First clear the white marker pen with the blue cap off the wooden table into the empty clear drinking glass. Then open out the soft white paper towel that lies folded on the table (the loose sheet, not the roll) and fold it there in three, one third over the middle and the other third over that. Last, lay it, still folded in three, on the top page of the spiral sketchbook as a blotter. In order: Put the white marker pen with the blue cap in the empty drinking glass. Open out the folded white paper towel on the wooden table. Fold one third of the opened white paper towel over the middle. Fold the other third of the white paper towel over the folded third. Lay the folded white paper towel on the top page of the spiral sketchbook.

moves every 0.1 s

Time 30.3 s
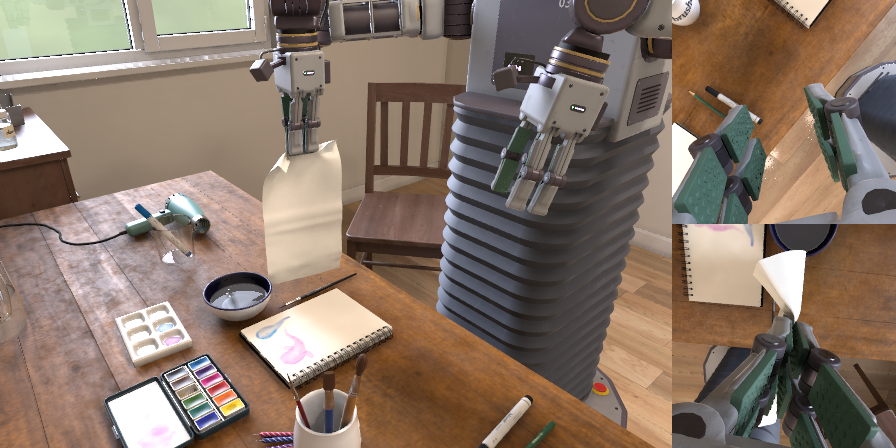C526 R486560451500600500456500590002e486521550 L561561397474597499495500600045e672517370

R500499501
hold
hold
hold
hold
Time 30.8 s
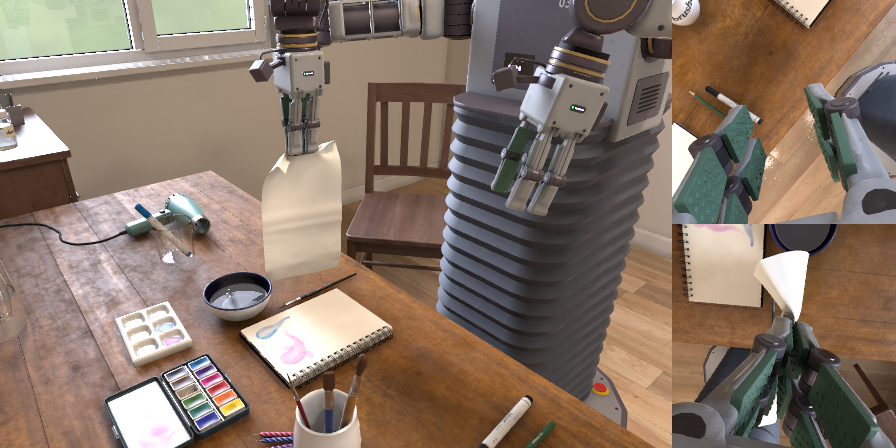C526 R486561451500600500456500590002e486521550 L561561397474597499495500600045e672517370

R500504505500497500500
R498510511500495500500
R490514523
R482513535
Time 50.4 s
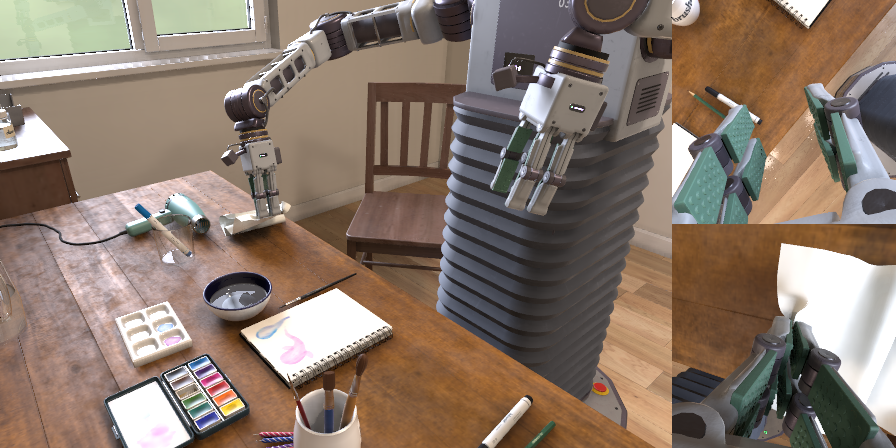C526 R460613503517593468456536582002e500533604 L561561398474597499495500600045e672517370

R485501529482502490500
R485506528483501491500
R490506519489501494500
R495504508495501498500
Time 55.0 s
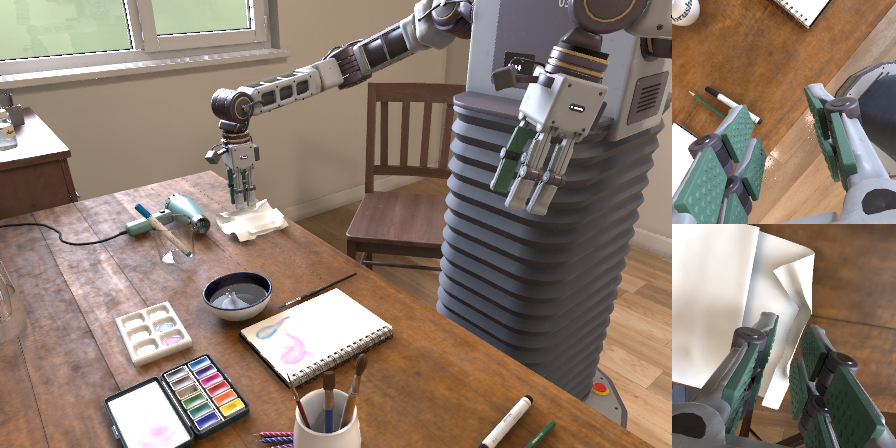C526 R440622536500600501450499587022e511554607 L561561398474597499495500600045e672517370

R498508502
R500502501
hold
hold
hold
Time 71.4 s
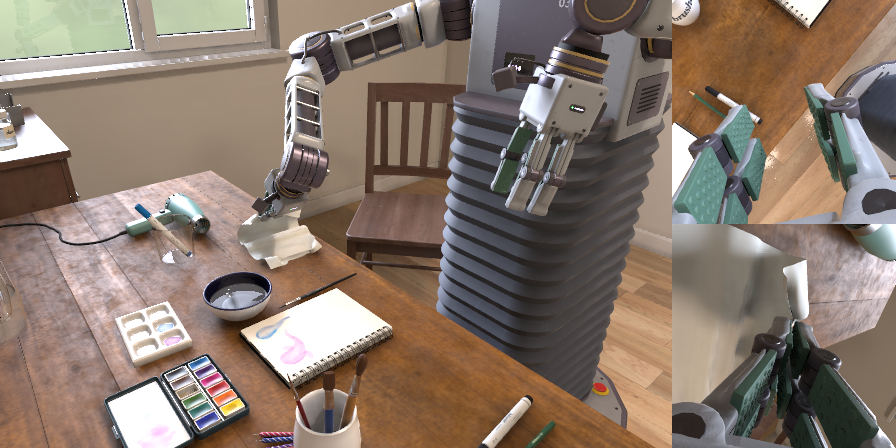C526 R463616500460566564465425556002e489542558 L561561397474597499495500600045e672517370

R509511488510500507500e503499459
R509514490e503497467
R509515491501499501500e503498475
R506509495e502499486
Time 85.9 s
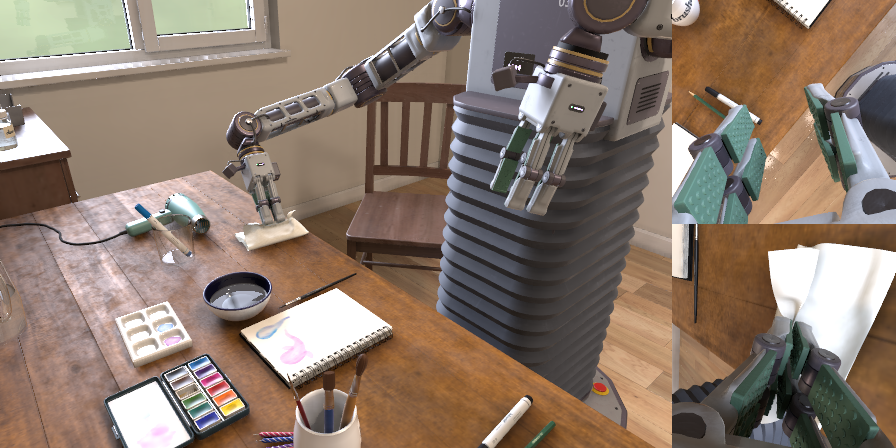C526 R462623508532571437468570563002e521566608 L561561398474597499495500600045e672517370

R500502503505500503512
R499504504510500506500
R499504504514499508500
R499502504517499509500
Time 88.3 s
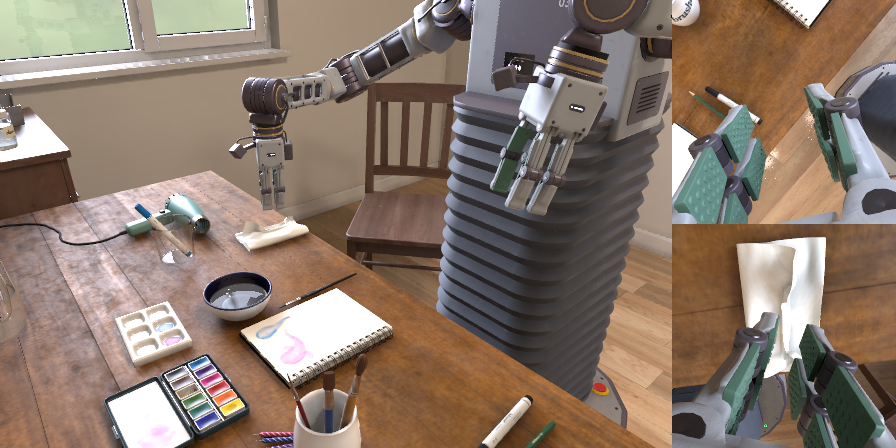C526 R464610507499600500479500598021e508560597 L561561398474597499495500600045e672517370

R493510486503488501492
R492514481504484502500
R491514481504483502496
R493515482503484502500
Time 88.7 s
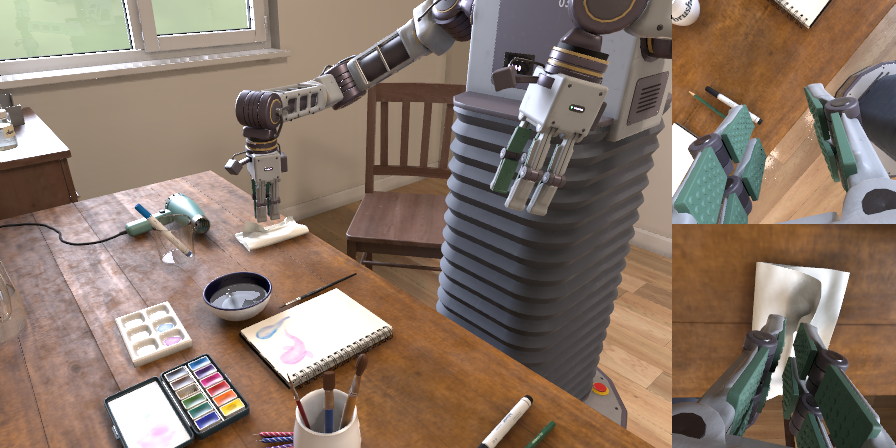C526 R460616500497600506459494591009e505563588 L561561397474597499495500600045e672517370

R495516485502487502500
R498520491501492501500
R500521496e504510490
R501519500
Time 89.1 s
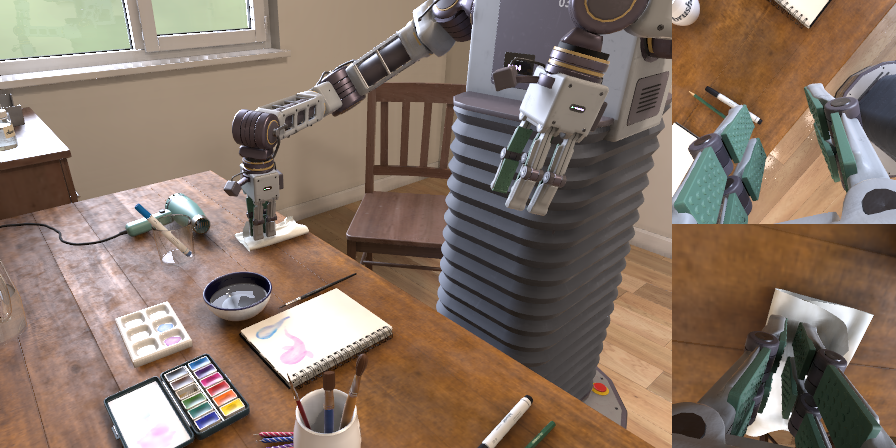C526 R458625495496600508448491585009e505566582 L561561397474597499495500600045e672517370

R501513501500500501509
R499506502499500500500
R498500503498500499516
R497498505497500499500
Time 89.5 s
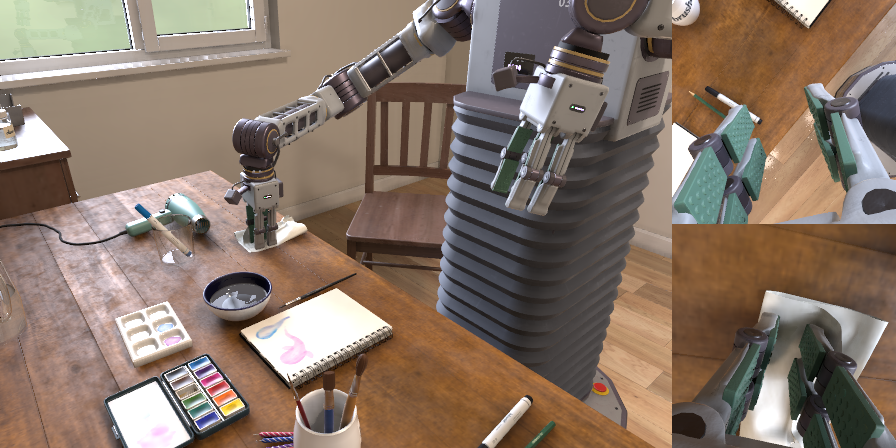C526 R458628496496600506448493585025e506567582 L561561397474597499495500600045e672517370

R497499506498500499511
R497498506
R497498505499500499511
R497498505
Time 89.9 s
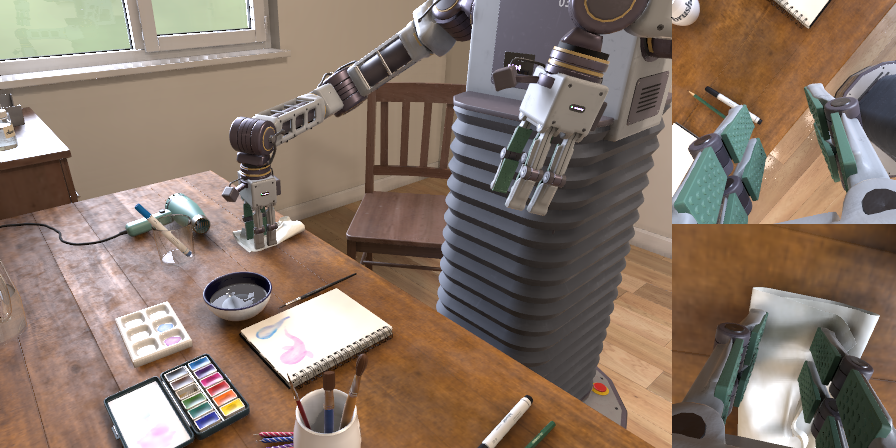C526 R456628498497600504448495585043e506566585 L561561397474597499495500600045e672517370

R498499506499500500510
R498499506499500500500
R498497505
R499489503
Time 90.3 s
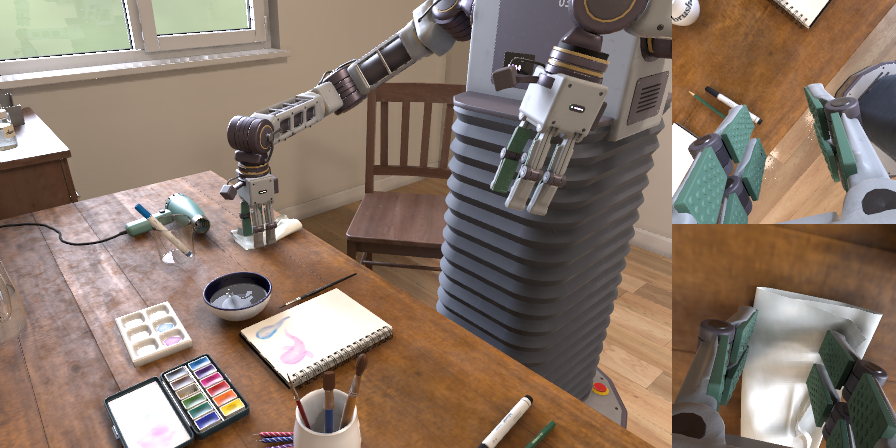C526 R455628500498600503448496585053e506565586 L561561397474597499495500600045e672517370

R501480501500500500493
R510476503
R520479506499500499485
R529484510498500499500
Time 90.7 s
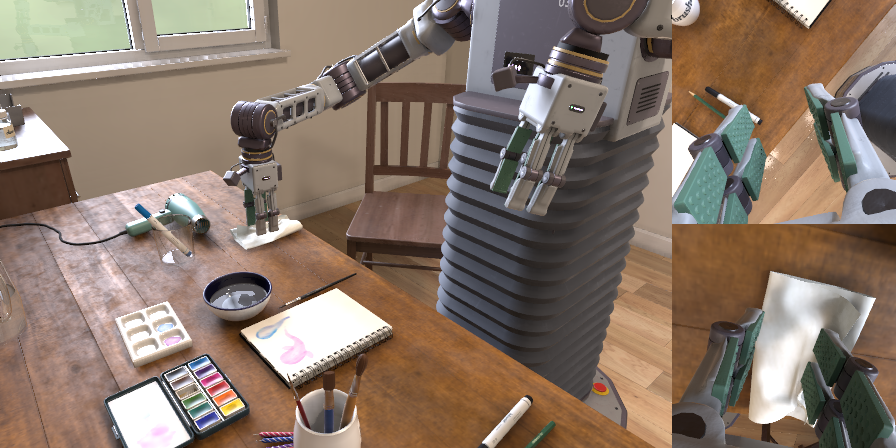C526 R457621501498600503448497585043e506563590 L561561397474597499495500600045e672517370

R532488512498500499492e508496521
R529491511
R521494508
R511496504500500499500
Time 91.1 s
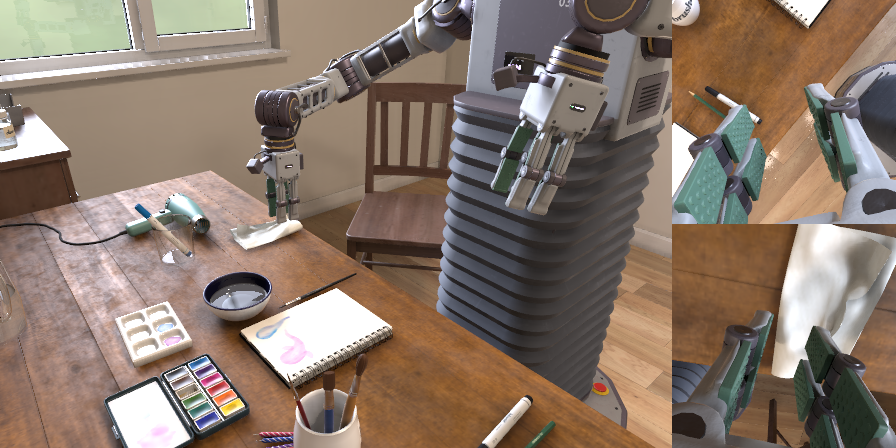C526 R470616505498600500448499585030e509560599 L561561398474597499495500600045e672517370

R505498501
hold
R501499500500500499500
hold
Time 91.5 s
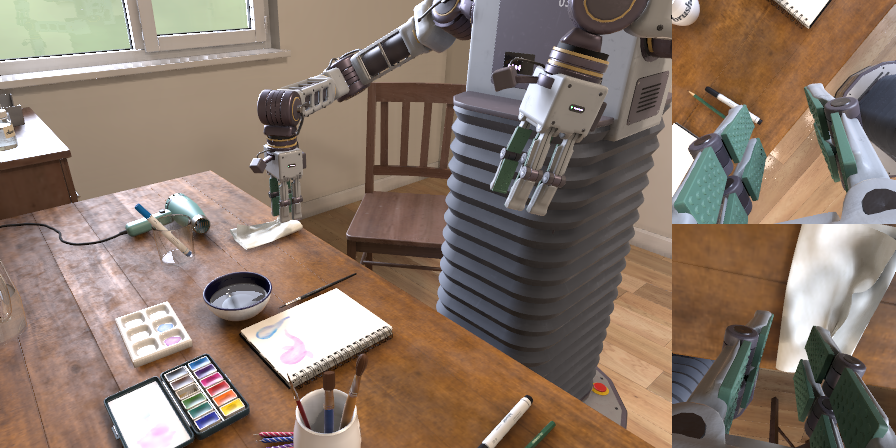C526 R471616505499600500448499585030e509560599 L561561397474597499495500600045e672517370

hold
R496504507503498502479
R492511512505497504500
R494519510504497503500
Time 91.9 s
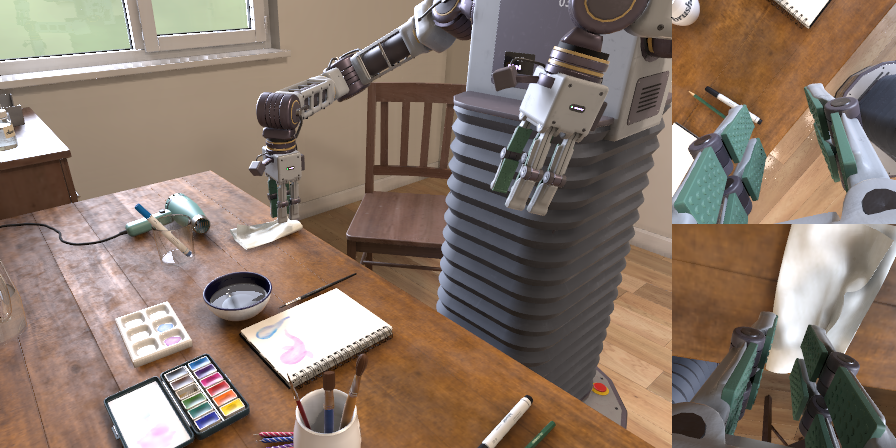C526 R469618507497600504446495584015e509560599 L561561397474597499495500600045e672517370

R499524504
R501522501
R501516501500500501508
R500507502499500500500
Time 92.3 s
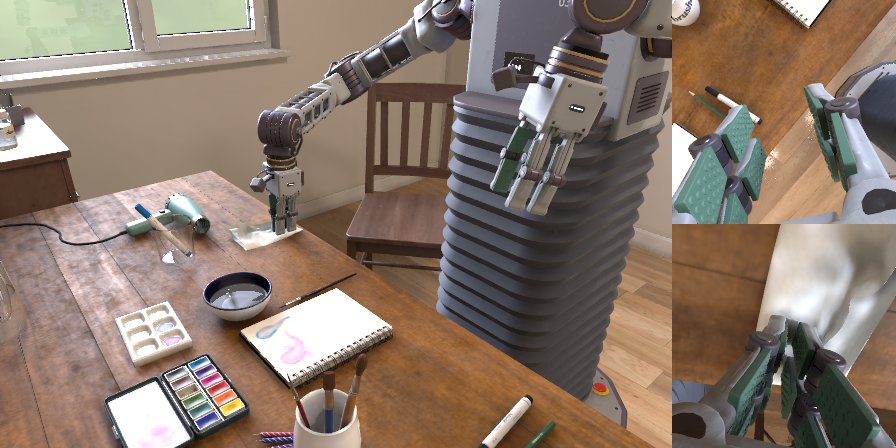C526 R469628508496600506445493583008e510562598 L561561397474597499495500600045e672517370

R499500503499500499515
R498498505499500499500
R499499504499500500509
R499500504498501500500
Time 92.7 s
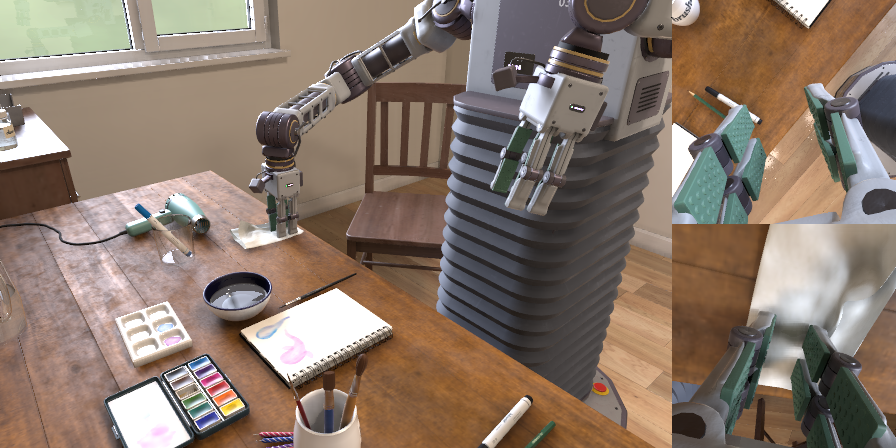C526 R468628510497600504445495583030e510561600 L561561397474597499495500600045e672517370

R499500503499500499509
R498499504499500499500
R498499504499500500509
R498500504
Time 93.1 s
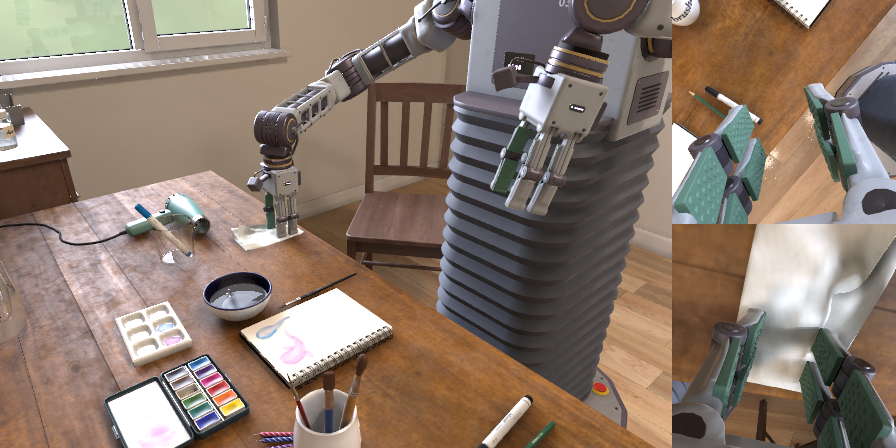C526 R467628511498600502445497584041e510560601 L561561397474597499495500600045e672517370

R499498503500500500500
R499488503
R498478502500501500497e498498500
R498477500500504500497
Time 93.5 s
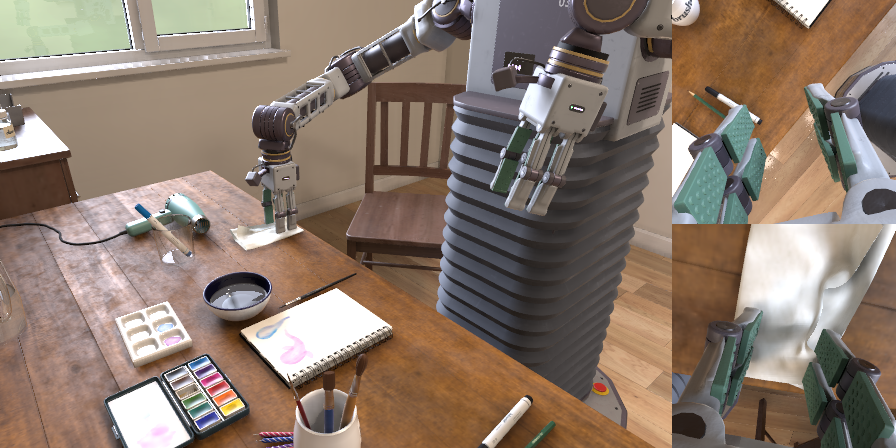C526 R466626512498600502445497584046e510558602 L561561397474597499495500600045e672517370

R499484499500507500494
R498488498500512500500
R497490498499516500496
R496490498499518500500
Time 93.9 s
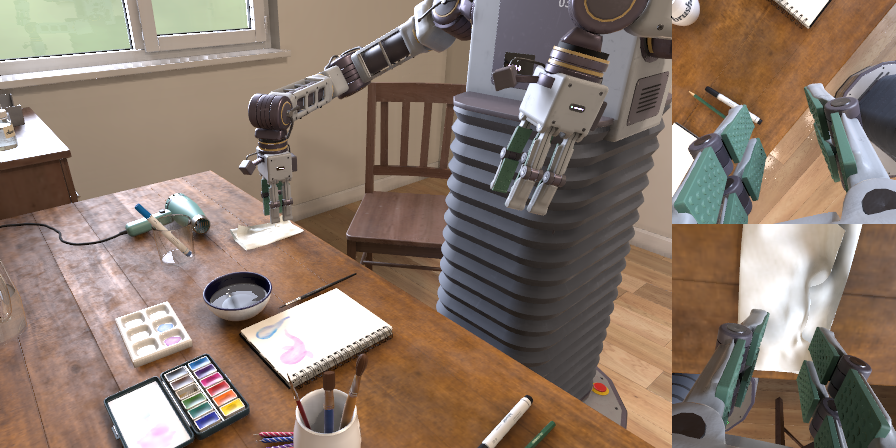C526 R465619511499600502460498592035e510558602 L561561397474597499495500600045e672517370

R496489498499518500495
R496489496500518500500
R496490496500518500494
R496490497499517500500
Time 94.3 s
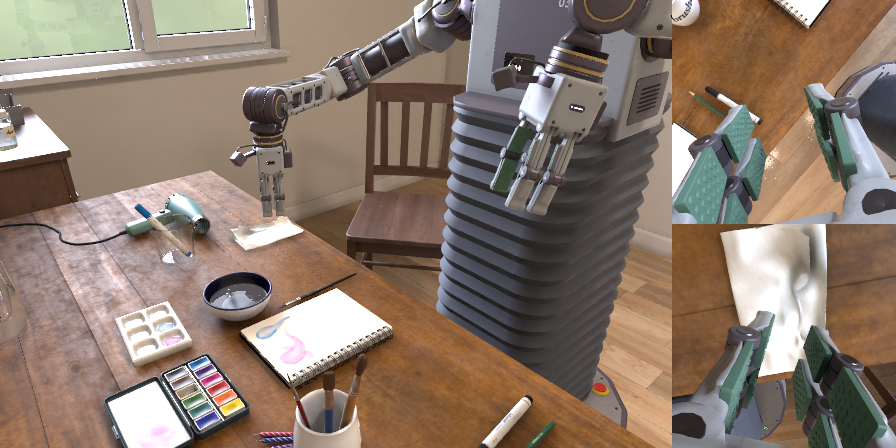C526 R463615510499600502485498599025e509560599 L561561398474597499495500600045e672517370

R496491498499517500495
R496491497499518500500e500507491
R497492497500517500500e500508490
R498494498500511500500
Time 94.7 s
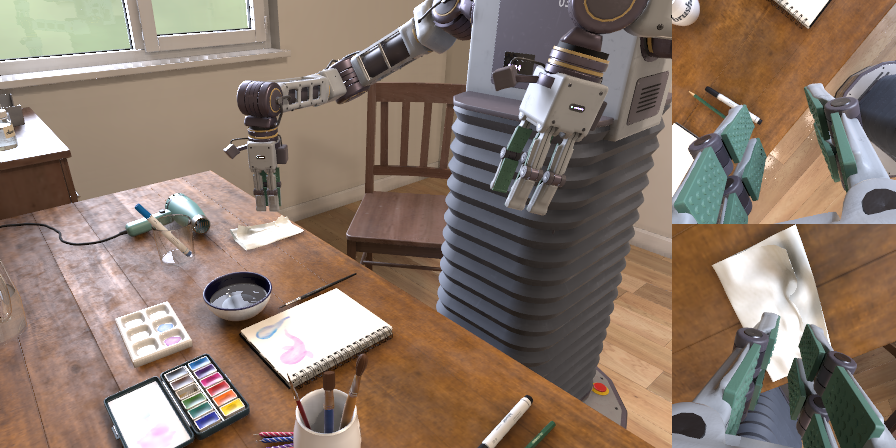C526 R461612509500600501510499599020e509561597 L561561397474597499495500600045e672517370

hold
hold
hold
R497500497500507500500
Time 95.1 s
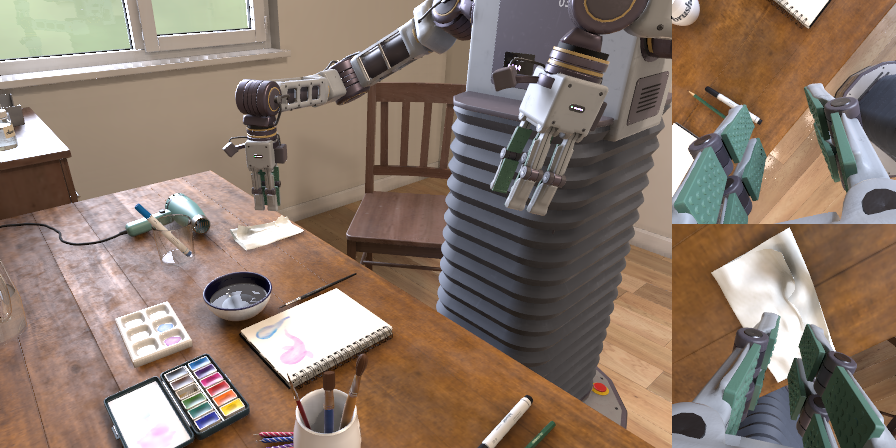C526 R461612509500600501514499599020e509562597 L561561397474597499495500600045e672517370

R493502494500515500500
R491504492500520500500
R492504492500520501500
R493504493500519501500
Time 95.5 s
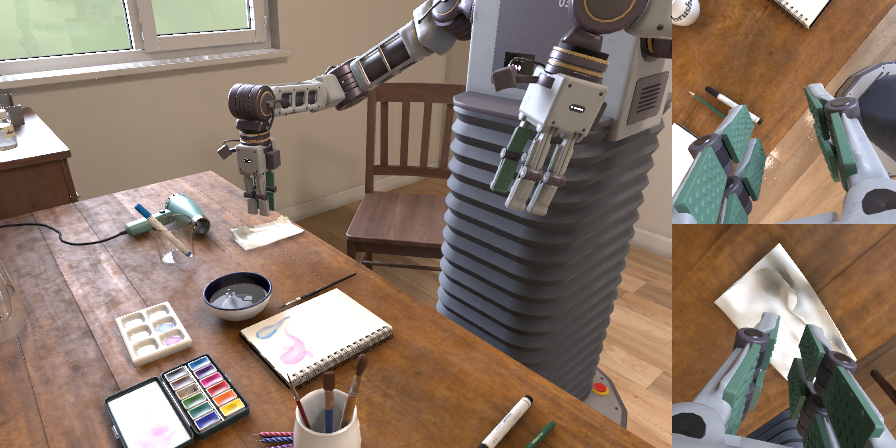C526 R457613506500600501535499594020e508565592 L561561397474597499495500600045e672517370

R493504493500519500500
R492504493500520500500e501511484
R493504493500520500503e502511484
R493505493500519501503
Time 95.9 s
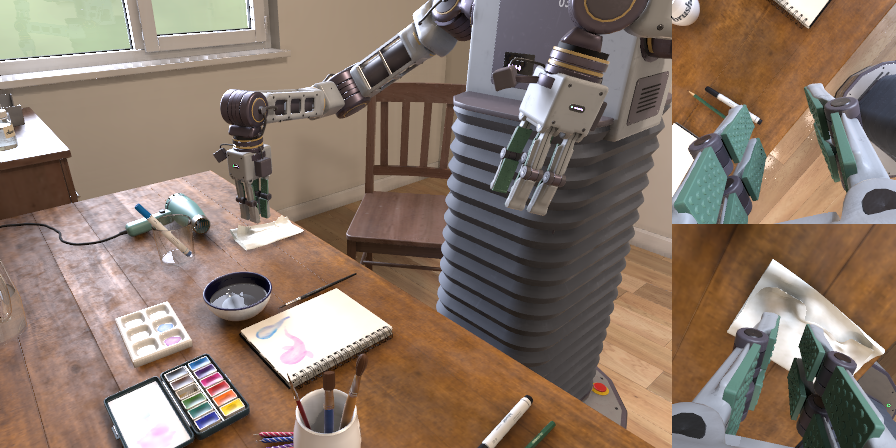C526 R454616503501600501563499578021e509568586 L561561397474597499495500600045e672517370

R492504493500519501503
R492504492500519501496
R492503493500518501500
R495502495499512500500
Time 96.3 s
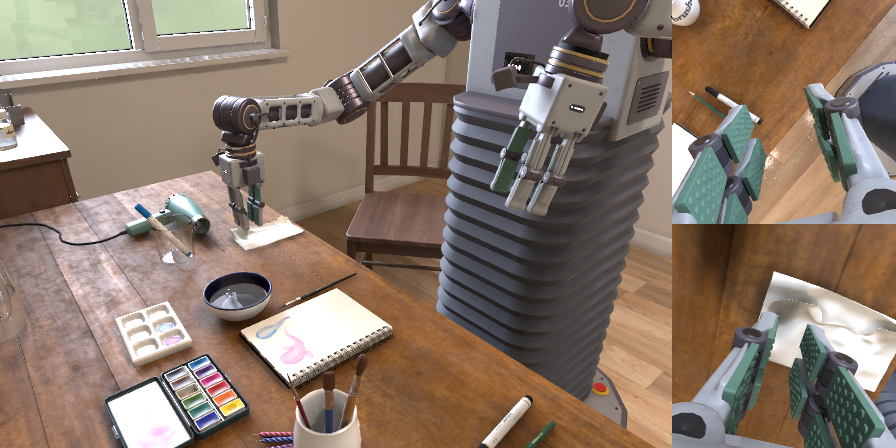C526 R450618500500600501581499558019e508571581 L561561397474597499495500600045e672517370

hold
hold
hold
hold
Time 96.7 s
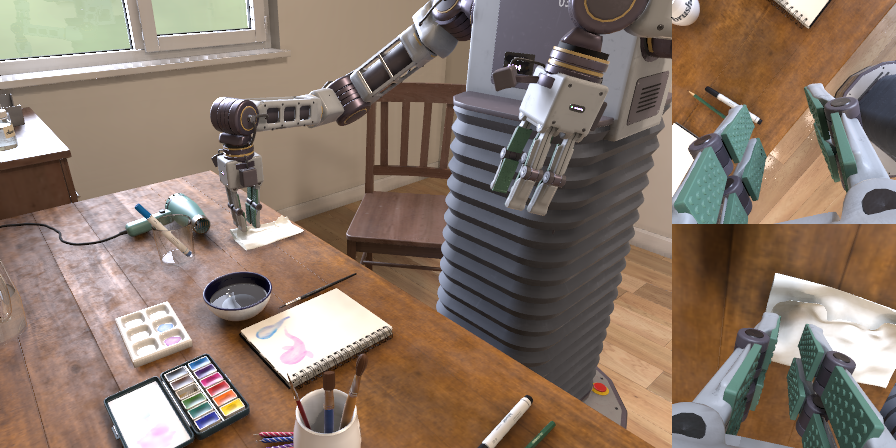C526 R450619499501600500584499555019e508571580 L561561397474597499495500600045e672517370

hold
R502508500
R503516499
R503518499
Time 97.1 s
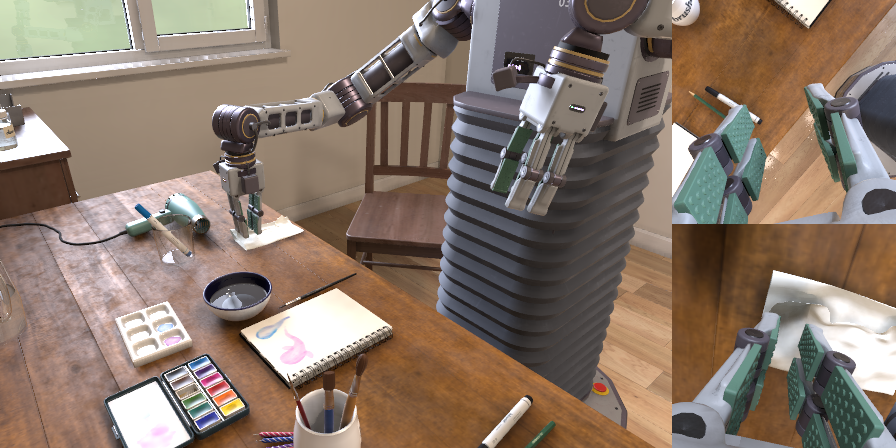C526 R450623499501600500584499555019e509572580 L561561397474597499495500600045e672517370

R501513499500500501500e503506494
R501512499e503506494
R501511499e502505494
R501507500
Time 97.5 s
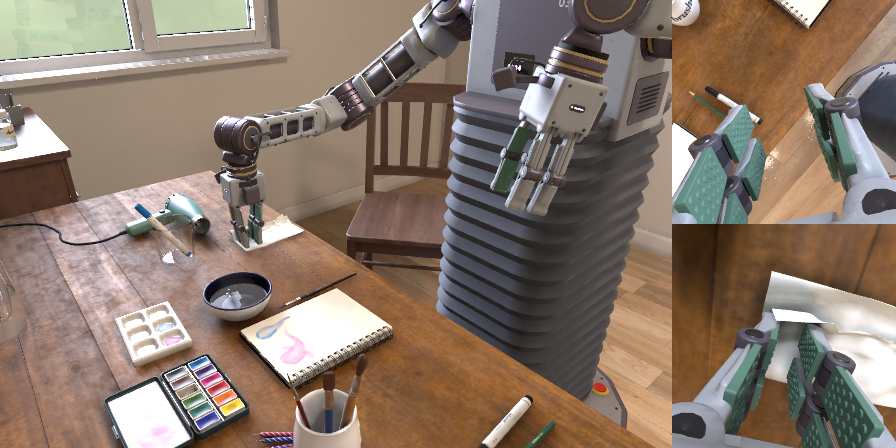C526 R450629498500600501584500555019e510574579 L561561397474597499495500600045e672517370

hold
hold
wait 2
R502500501500500500494
R503500502500500500491
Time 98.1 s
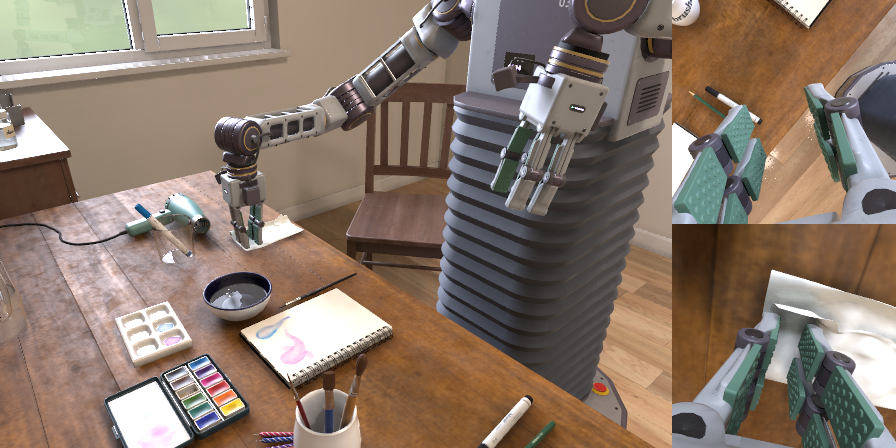C526 R450628498500600500584500555018e510574579 L561561397474597499495500600045e672517370

R503500503
R503500503500500500496
R503500503
R503500503
